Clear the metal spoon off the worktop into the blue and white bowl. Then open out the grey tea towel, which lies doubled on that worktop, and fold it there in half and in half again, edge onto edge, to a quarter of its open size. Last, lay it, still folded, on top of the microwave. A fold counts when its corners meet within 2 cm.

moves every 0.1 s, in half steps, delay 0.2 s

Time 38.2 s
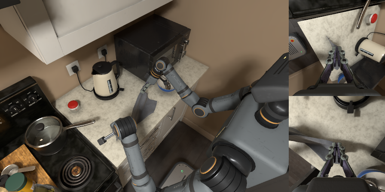C551 R508699422456589493515515598002e590686380 L476681341473587540441452565002e519688267

R557458488488522511500 L533472464500488457500
R559458487488522511500 L524482473499494451500
R560458486488524511500 L518490479497498452500
R562460485488524511500 L515494481499500451500
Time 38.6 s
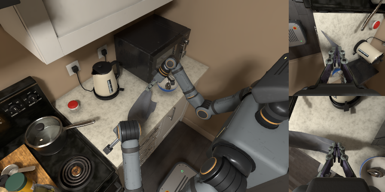C551 R516693421450586494525521594002e596690380 L483674334480590540427459555002e509672250

R564460484490524510500 L515496481500502453500
R563460482490522510500 L515496481502502453500
R565460481490522510500 L516498483505502454500
R565462481490522510500 L516498483506502456500
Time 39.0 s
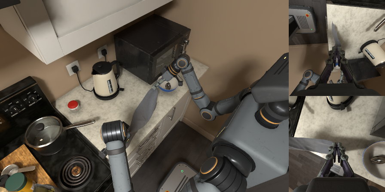C551 R527686418443582496537530588002e604694381 L486673330509592539418485555002e506666246

R566462483490522510500 L517500482509502457500
R563464482489520508500 L517500482511502456500
R562466481487518505500 L516500480511502458500
R559470478486514503500 L516502483507502462500
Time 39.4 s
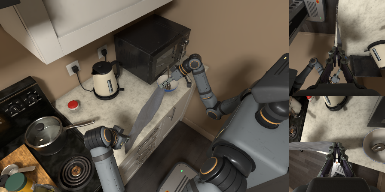C551 R537679415438578500546537581002e615697385 L488673328532585541417504556002e506663243

R558474476486512499500 L514506484503502471500
R555482475484506495500 L514512488496502488500
R551490473482500492500 L514516492491504505500
R549494472480496488500 L512518496484504522500
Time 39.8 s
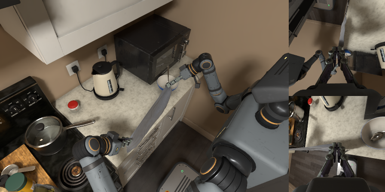C551 R545674412436577501552543574002e630694395 L490673325549574545420519557002e507661240

R544498472481494485500 L511520499483504532500
R541504474481492485500 L509522500480504540500
R536512474484492486500 L507522501481504542500
R532520479486492487500 L507522501483504545500
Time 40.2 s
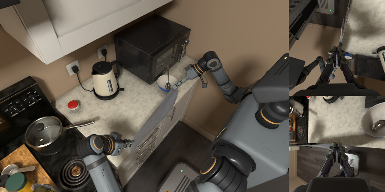C551 R554673407441580493555547569002e644686407 L492677324546580539420518558002e508663240

R526526481489494488500 L509520500486502546500
R518532488493496490500 L509520500489502547500
R511538492496498493500 L508520498493502547500
R507540496500498496500 L508522498495504546500
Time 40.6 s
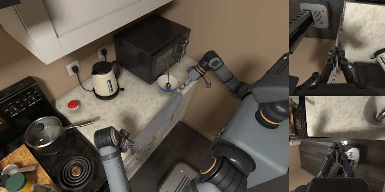C551 R559675404447583485556548567002e650681410 L492680324528591530419506558002e509667243

R505540497503500496500 L508522498498504547500
R505536497504500495500 L508520498499502541500
R505532497 L508518498501500536500
R504522498
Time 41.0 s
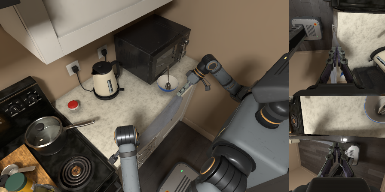C551 R560682402450585482557547567002e651685405 L494685324500597525421484560002e512670242

L504506498501500511500
L502500499
hold
hold
